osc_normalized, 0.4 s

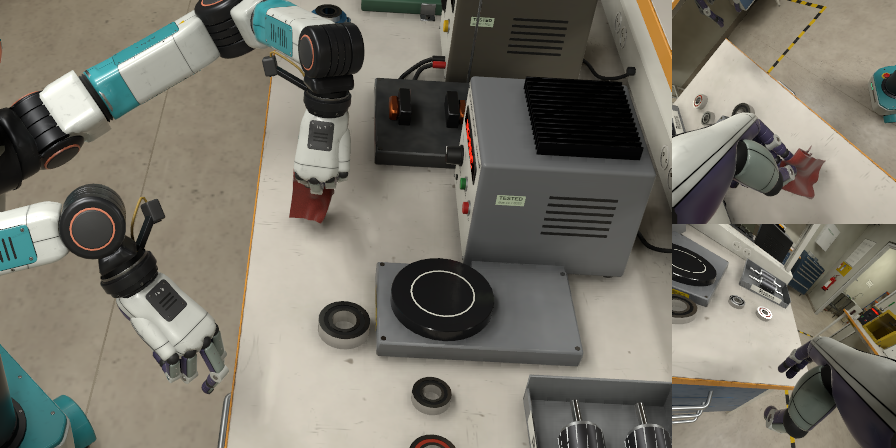R 670 49 122, 1 1 -100, 96 26 1, 50, tips 15 15 122, 24 80 123, 6 80 123, -9 31 78, -18 32 70. L 492 416 102, -26 35 -90, -55 71 44, 0, tips 16 -39 122, 23 -52 120, 5 -49 123, -8 -29 64, -17 -31 57. Camera 1336 -419 1075, -51 54 -67, 69 72 5

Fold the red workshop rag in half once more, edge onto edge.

[0.000, 0.000, 0.000, 0.000, 0.000, 0.000, -0.07, 0.000, 0.000, 0.000, 0.000, 0.000, 0.000, 0.000, 0.000, 0.000, 0.000, 0.000, 0.000, 0.000, 0.000, 0.000, 0.019, 0.057, -0.001, 0.000, 0.001, -0.202, 1.00, 0.000, 0.000, 0.000, 0.000, 0.000, 0.000, 0.000, 0.000, 0.000, 0.000, 0.000, 0.000, 0.000, 0.000, 0.000]
